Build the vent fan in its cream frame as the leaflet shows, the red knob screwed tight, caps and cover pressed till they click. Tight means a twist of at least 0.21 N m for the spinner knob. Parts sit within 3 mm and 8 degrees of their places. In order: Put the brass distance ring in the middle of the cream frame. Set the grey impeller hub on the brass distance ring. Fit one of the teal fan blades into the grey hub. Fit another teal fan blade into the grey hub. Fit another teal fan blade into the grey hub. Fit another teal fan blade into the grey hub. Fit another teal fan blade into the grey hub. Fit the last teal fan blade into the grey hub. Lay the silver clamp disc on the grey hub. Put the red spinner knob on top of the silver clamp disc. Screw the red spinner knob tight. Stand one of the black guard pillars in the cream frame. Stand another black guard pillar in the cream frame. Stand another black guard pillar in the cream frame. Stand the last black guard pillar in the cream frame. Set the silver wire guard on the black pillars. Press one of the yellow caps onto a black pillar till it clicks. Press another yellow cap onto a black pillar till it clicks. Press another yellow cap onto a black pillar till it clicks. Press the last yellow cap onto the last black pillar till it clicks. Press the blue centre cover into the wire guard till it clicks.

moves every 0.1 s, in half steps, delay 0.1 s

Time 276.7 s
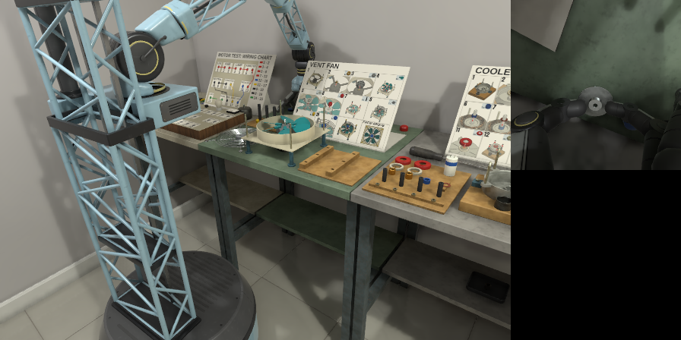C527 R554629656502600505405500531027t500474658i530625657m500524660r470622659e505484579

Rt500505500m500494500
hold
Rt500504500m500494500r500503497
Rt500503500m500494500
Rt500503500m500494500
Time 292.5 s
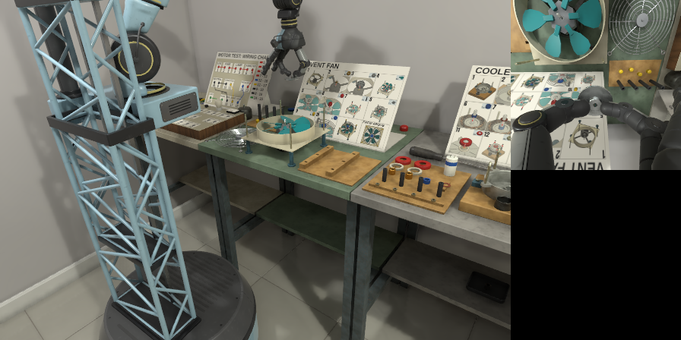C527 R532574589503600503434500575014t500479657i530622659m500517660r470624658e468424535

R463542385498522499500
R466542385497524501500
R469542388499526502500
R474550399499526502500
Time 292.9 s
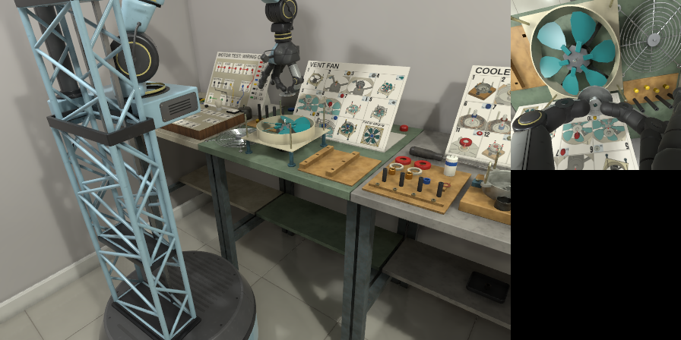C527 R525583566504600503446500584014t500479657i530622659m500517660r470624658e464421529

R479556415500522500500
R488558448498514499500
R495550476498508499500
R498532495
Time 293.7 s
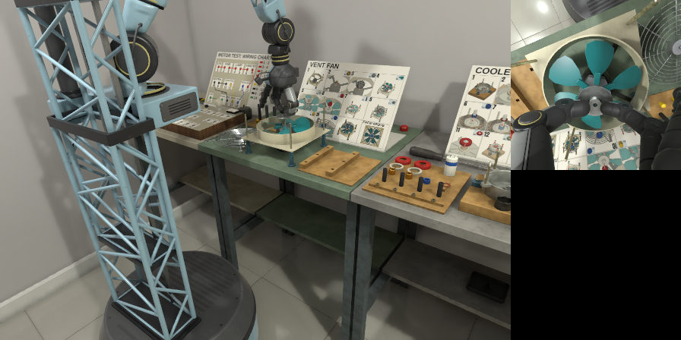C527 R521597551504600502459500591014t500479657i530622659m500517660r470624658e472425527

hold
R500502500
R500506500501500498500
R503508499
R500508500
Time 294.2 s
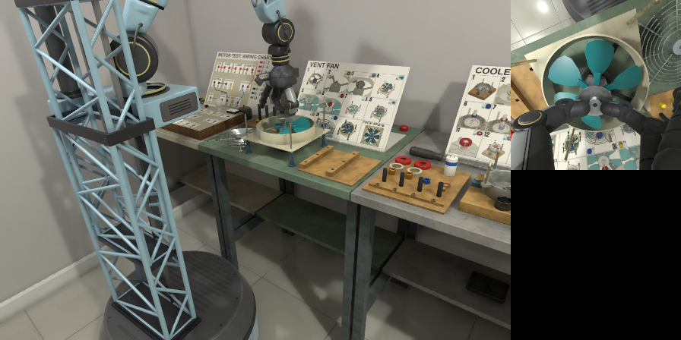C527 R522598551505600502459500591014t500479657i530622659m500517660r470624658e472425527

R500508500
R500510500
R500508500
R500508500
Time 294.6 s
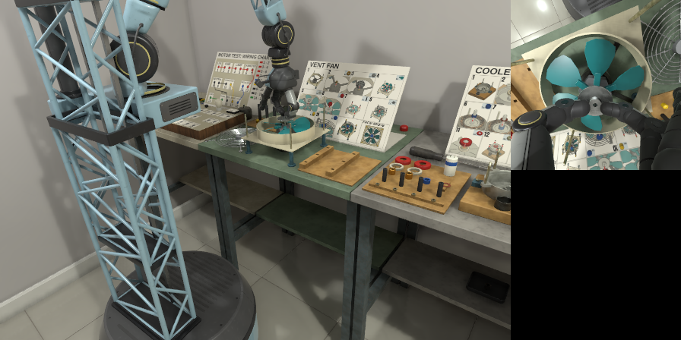C527 R522600551505600502459500591014t500479657i530622659m500517660r470624658e474426528

hold
Ri500502499r500503498
hold
Ri500503498
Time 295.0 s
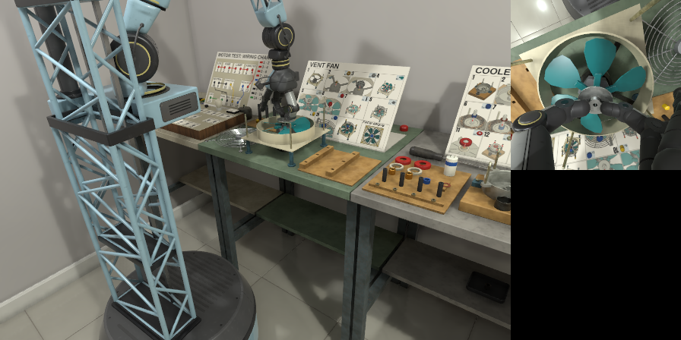C527 R522601551505600502459500591014t500479657i530624658m500517660r470625657e475427528

R498500499501500498500i500502498r500502498
R498500499501500487500i500502498r500502498
R496498500501500478500
R495500502502500480500
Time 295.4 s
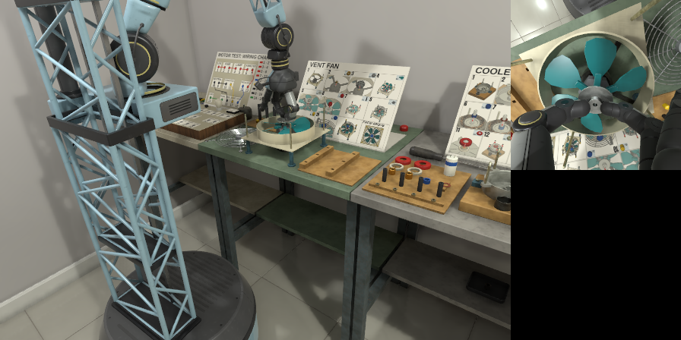C527 R522601551508600503459501591014t500480657i530625657m500517660r470626656e473426529

R498504499500500491500r500502498
R501508498i500502498
R500510500
R497512501r500502498
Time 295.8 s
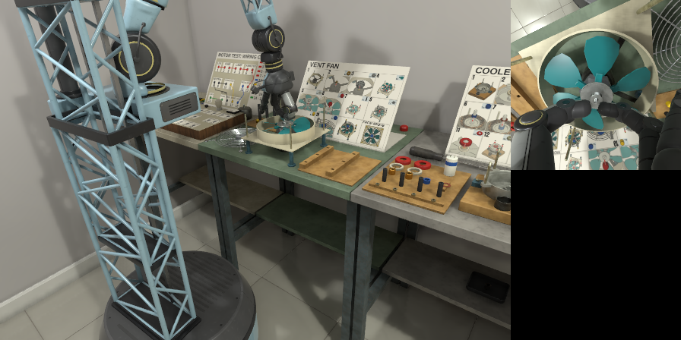C527 R522601551517599503459504591009t500481657i530625656m500513658r470627655e471425534

R500512500r500502498
R500512500r500502498
R500510500
hold
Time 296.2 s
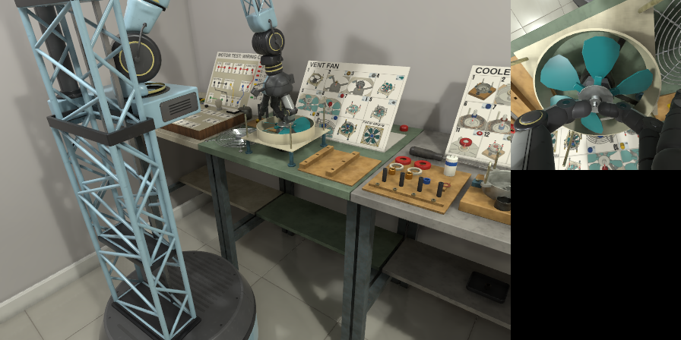C527 R522604551517599503459504591008t500481656i530625656m500513658r470628653e473427536

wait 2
Ri500501499
Ri500501500
Rt500499500i500501500m500501500
Rt500498500m500502500
hold
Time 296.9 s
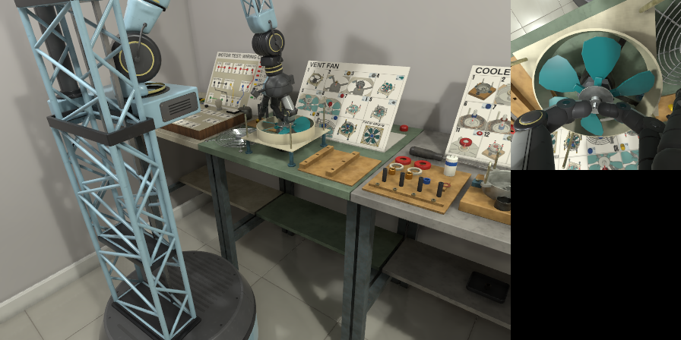C527 R522604551517599503459504591008t500482656i530626656m500513657r470629653e473427536

Rt500495501i500501499m500505501
Rt500491503m500510502r500499501
Rt500491502m500513503r500497503
Rt500496501m500513503r500497503
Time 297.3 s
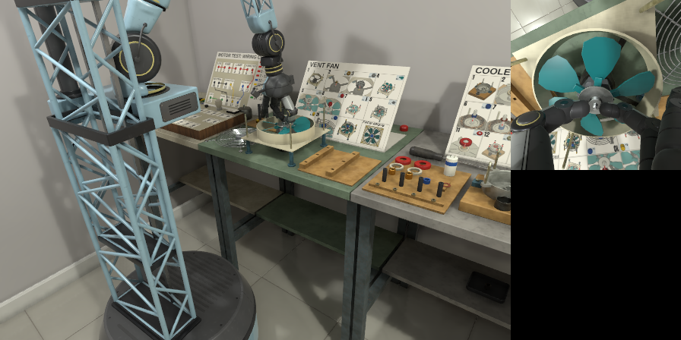C527 R522604551517599503459504591016t500477656i530622660m500517657r470629653e473427537

Rm500504502
Rm500499501r500498502
R500498500
R500484500t500500501
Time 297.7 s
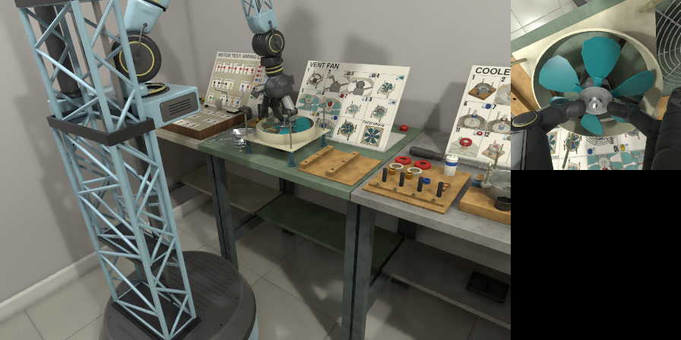C527 R522605551517599503459504591030t500473657i530622659m500526660r470626656e473427537

R500470500
R498462499
R500468500
R500480500
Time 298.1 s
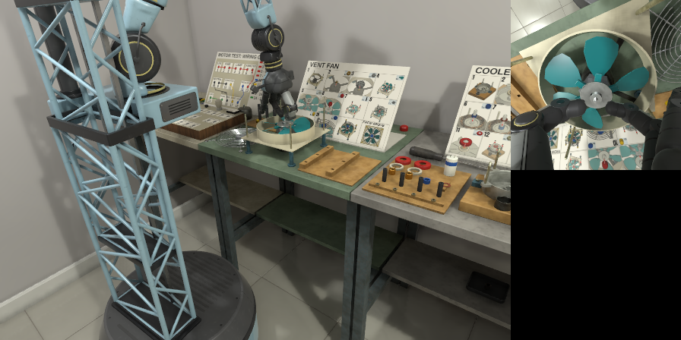C527 R521600551517598503459504591028t500473658i530622659m500525660r470625657e469424534

hold
hold
hold
Rt500498502i500502498m500502502r500498501
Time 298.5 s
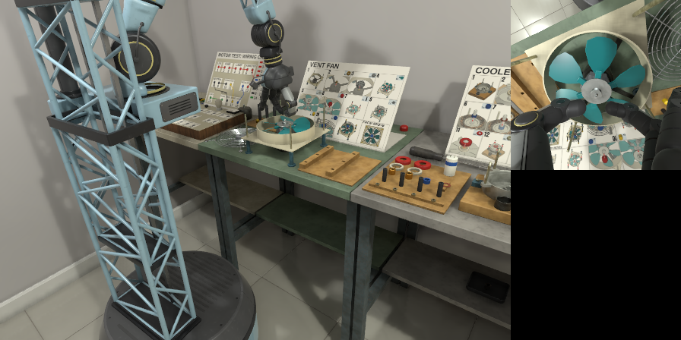C527 R521597551517599503459504591028t500473658i530622659m500525660r470625657e467423532

Rt500485513i500494504m500516512r500490507
Rt500461521i500486511m500540520r500481514
Rt500445516i500478514m500550515r500473517
Rt500453505i500482510m500542505r500476514
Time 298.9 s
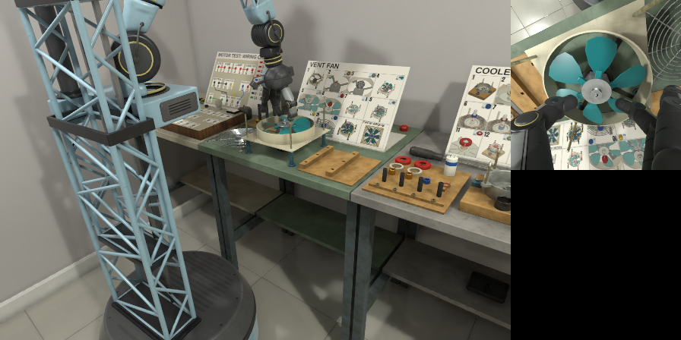C527 R521597551517599503459504591081t500449676i530611668m500553678r470611667e467423532

Rt500471498
Rt500485497i500491504m500513498
Ri500494502m500508498
Rt500498499
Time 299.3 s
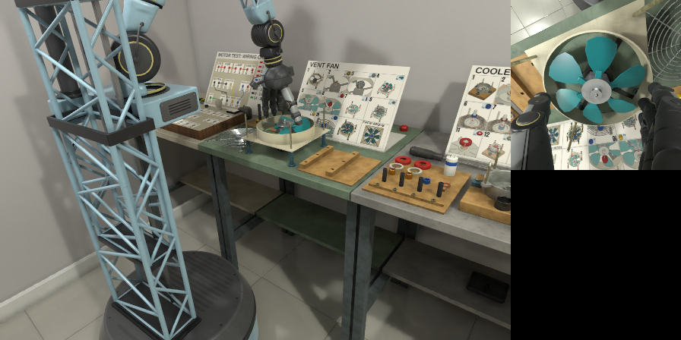C527 R521597551517599503459504591152t500408677i530593677m500588679r470592678e467423532

R506488501t500503499i500495500m500497499r500496500
R516466504500498500500t500507499i500493500m500492500r500492500
R541450509501494503500t500508499i500491500m500490500r500490500
R573444518502490505500t500509499i500490500m500490500r500490499
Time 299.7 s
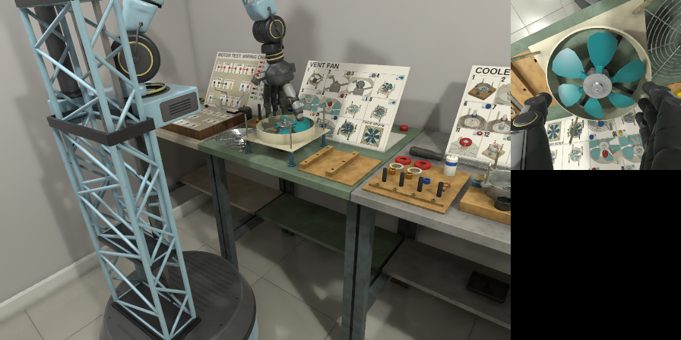C527 R523593551517599503459504591146t500413676i530585678m500583678r470584679e465422530

R604444524501488507500t500509500i500490500m500490500r500490500
R615444528501488507500t500508500i500490500m500490500r500490500
R615444528501488507500t500507500i500490500m500489500r500490500
R615444528503488506500t500507500i500489500m500489500r500489500
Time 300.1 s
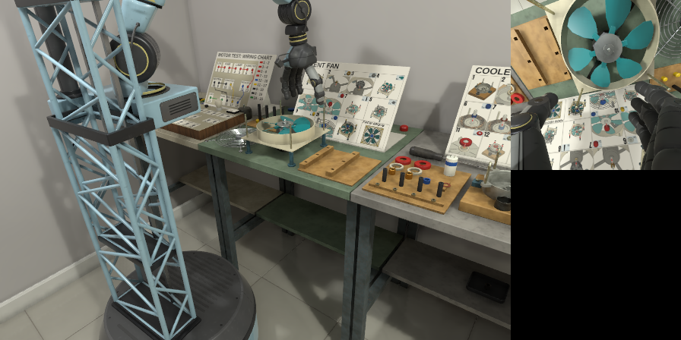C527 R544581556512599504451502587123t500424676i530572678m500570678r470571678e468422523

R616444526503486506500t500507500i500489500m500489500r500489500
R616444526503486506500t500508500i500489500m500489500r500489500
R615446528503486506500t500508500i500489500m500489500r500489500
R616448526504488505500t500509500i500489500m500489500r500489500
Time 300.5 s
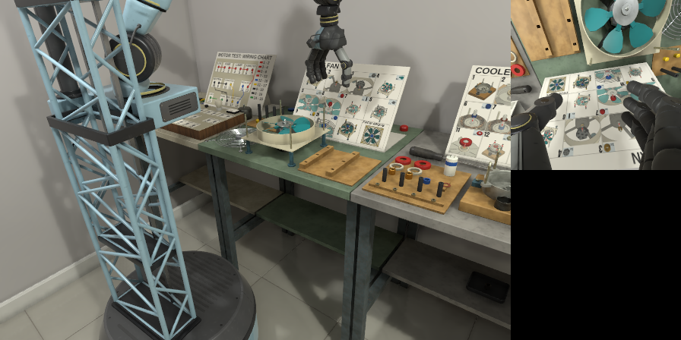C527 R567569561506600507443498582101t500432677i530558678m500556678r470558678e478428519

R613452524504488505500t500510500i500489500m500489500r500489500
R602458523505490503500t500510500i500489500m500489500r500489500
R592466524505492503500t500510500i500489500m500488500r500489500
R581474523503494502500t500510500i500489500m500488500r500489500
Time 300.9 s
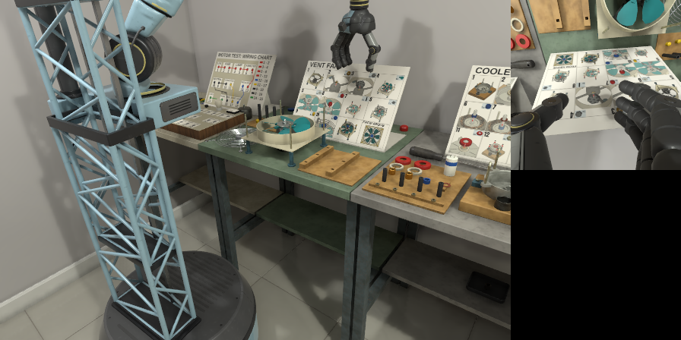C527 R589559566501599510436493577077t500442677i530544678m500543678r470544678e491437519

R577480522502494501500t500510500i500488500m500494500r500488500
R576484524502494501500t500510500i500494500m500495500r500494500
R579488523502496501500t500511500i500495500m500496500r500495500
R581496523502496501500t500512500
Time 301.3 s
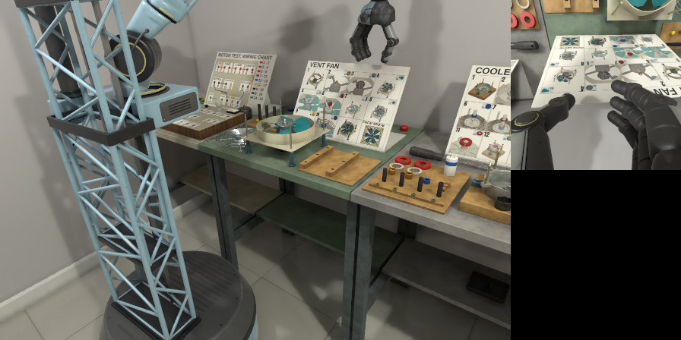C527 R605555570499599512433490574057t500454677i530533678m500534678r470533678e502448521

R580506522502494501500t500512500
R578516521502492501500t500507498i500496499m500496499r500496499
R575530514501492498500t500502499i500500499m500499500r500500499
R570542507502492497500t500503499i500500499r500500499
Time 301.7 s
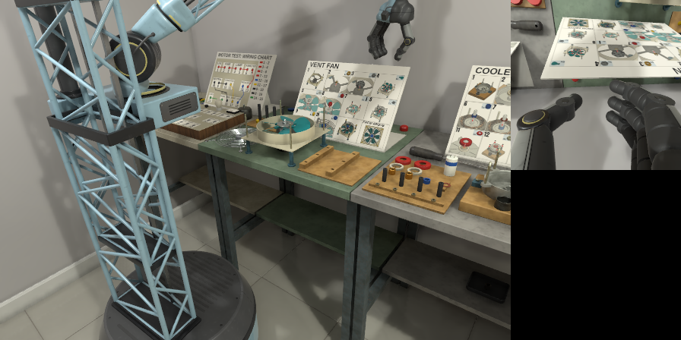C527 R621556574496599513430488571041t500465676i530530678m500530678r470530678e515465525

R562554500501488494500t500502500i500501500m500501500r500502500
R558564496502486492500
R556574490502486492500
R555582483502484492500
